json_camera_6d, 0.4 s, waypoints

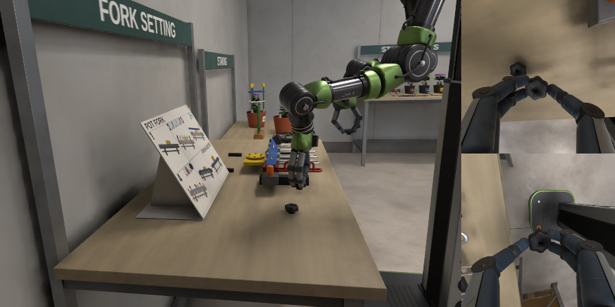R 475 -98 1410, 21 95 23, 98 -18 -12, 26, tips 0 -22 144, 12 21 146, -12 21 146. L 195 79 983, -5 99 9, 49 -6 87, 26, tips 0 22 144, 12 -21 146, -12 -22 146. Base. Camera 396, -4 -97 -24
{"right": {"position": [0.475, -0.098, 1.410], "rotation": [0.070, -0.247, 0.967, 0.976, -0.184, -0.118], "gripper": 0.026, "thumb": [0.000, -0.022, 0.144], "index": [0.012, 0.021, 0.146], "middle": [-0.012, 0.021, 0.146]}, "left": {"position": [0.195, 0.079, 0.983], "rotation": [-0.870, -0.088, 0.485, 0.490, -0.057, 0.870], "gripper": 0.026, "thumb": [0.000, 0.022, 0.144], "index": [0.012, -0.021, 0.146], "middle": [-0.012, -0.022, 0.146]}, "base": [0.000, 0.000, 0.000]}

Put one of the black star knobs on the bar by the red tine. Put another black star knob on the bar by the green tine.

{"right": {"position": [0.474, -0.098, 1.409], "rotation": [0.070, -0.249, 0.966, 0.975, -0.186, -0.119], "gripper": 0.011, "thumb": [0.000, -0.006, 0.138], "index": [0.012, 0.009, 0.142], "middle": [-0.012, 0.009, 0.142]}, "left": {"position": [0.194, 0.079, 0.983], "rotation": [-0.863, -0.095, 0.497, 0.503, -0.056, 0.862], "gripper": 0.011, "thumb": [0.000, 0.006, 0.139], "index": [0.012, -0.009, 0.142], "middle": [-0.012, -0.009, 0.142]}, "base": [-0.026, -0.021, 0.000]}
